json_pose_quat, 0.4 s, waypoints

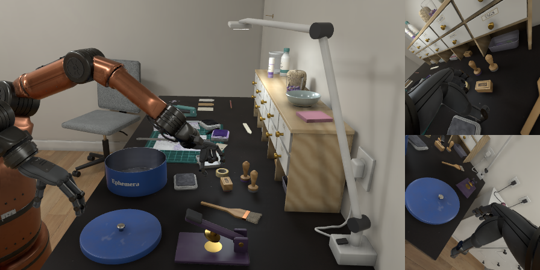R 600 89 904, 0 0 -100, 73 68 0, 81, tips 13 -10 103, 18 89 104, 3 90 105, -11 90 102. L 587 557 827, 28 7 -96, 7 -100 -5, 43, tips 13 -1 100, 13 -77 101, 5 -37 61, -9 -34 55. Camera 1243 -95 1291, -69 63 -35, 67 74 1
{"right": {"position": [0.600, 0.089, 0.904], "rotation": [0.000, -0.398, -0.917, 0.001], "gripper": 0.081, "thumb": [0.013, -0.010, 0.103], "index": [0.018, 0.089, 0.104], "middle": [0.003, 0.090, 0.105], "ring": [-0.011, 0.090, 0.102]}, "left": {"position": [0.587, 0.557, 0.827], "rotation": [0.031, -0.989, -0.031, -0.145], "gripper": 0.043, "thumb": [0.013, -0.001, 0.100], "index": [0.013, -0.077, 0.101], "middle": [0.005, -0.037, 0.061], "ring": [-0.009, -0.034, 0.055]}}

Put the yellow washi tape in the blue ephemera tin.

{"right": {"position": [0.600, 0.090, 0.904]}, "left": {"position": [0.534, 0.631, 0.818], "rotation": [0.015, -0.995, 0.072, -0.068], "gripper": 0.044, "thumb": [0.013, -0.001, 0.101], "index": [0.013, -0.078, 0.101], "middle": [0.005, -0.037, 0.062]}}
